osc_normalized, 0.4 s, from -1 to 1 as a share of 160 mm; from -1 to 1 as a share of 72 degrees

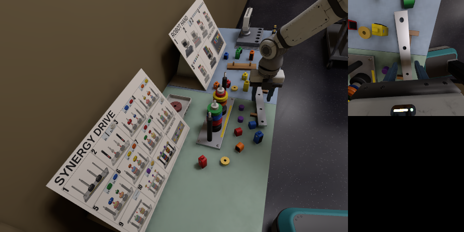R 402 -425 43, 1 1 -100, -99 10 0, 46. Camera 621 206 638, 15 -66 -73, -99 -9 -12

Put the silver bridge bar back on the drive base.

[-0.003, -0.005, -0.123, 0.000, 0.000, 0.000, 0.16]
